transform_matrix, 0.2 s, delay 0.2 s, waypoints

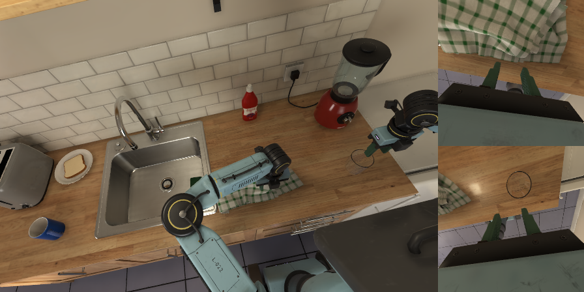R 396 -237 1129, 1 0 -100, 0 -100 0, 44. L 398 119 1023, -1 2 -100, 0 -100 -2, 44. Camera 145 257 1773, 53 1 -85, -18 -98 -13
right matrix: 1.000 0.001 0.011 0.396 0.001 -1.000 0.000 -0.237 0.011 0.000 -1.000 1.129; gripper: 0.044
left matrix: 1.000 -0.001 -0.011 0.398 -0.001 -1.000 0.020 0.119 -0.011 -0.020 -1.000 1.023; gripper: 0.044

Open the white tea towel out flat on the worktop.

right matrix: 1.000 -0.002 0.000 0.396 -0.002 -1.000 0.000 -0.236 0.000 0.000 -1.000 1.130
left matrix: 1.000 -0.001 -0.012 0.387 -0.001 -1.000 0.015 0.126 -0.012 -0.015 -1.000 0.967
